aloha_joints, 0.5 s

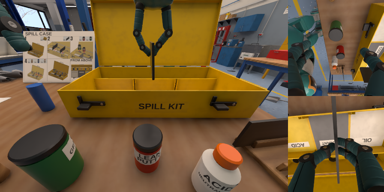R joints 96 32 -62 78 90 -101 -22, 495 -21 1045, 1 0 -100, 3 100 0, 0, tips 0 -8 145, 12 7 146, -12 8 146. L joints 92 87 -63 136 -63 77 66, 289 179 1068, -2 -26 -97, 100 -9 0, 104, tips 0 62 145, 12 -60 146, -12 -60 146. Torso joints 485. Base. Head 0 30. Camera 199 0 1067, 87 0 -50, 0 -100 0
[1.599, 1.519, -1.096, 2.381, -1.101, 1.340, 1.147, 0.83, 0.000, 0.062, 0.145, 0.012, -0.060, 0.146, -0.012, -0.060, 0.146, 1.675, 0.554, -1.080, 1.360, 1.564, -1.767, -0.389, 0.00, 0.000, -0.008, 0.145, 0.012, 0.007, 0.146, -0.012, 0.008, 0.146, 0.485, 0.000, 0.000, 0.000, 0.000, 0.523]

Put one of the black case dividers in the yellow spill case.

[1.599, 1.517, -1.096, 2.381, -1.101, 1.339, 1.148, 0.83, 0.000, 0.062, 0.145, 0.012, -0.060, 0.146, -0.012, -0.060, 0.146, 1.737, 0.311, -1.112, 0.983, 1.510, -1.718, -0.551, 0.00, 0.000, 0.018, 0.129, 0.012, -0.014, 0.134, -0.012, -0.015, 0.133, 0.485, 0.000, 0.000, 0.000, 0.000, 0.522]
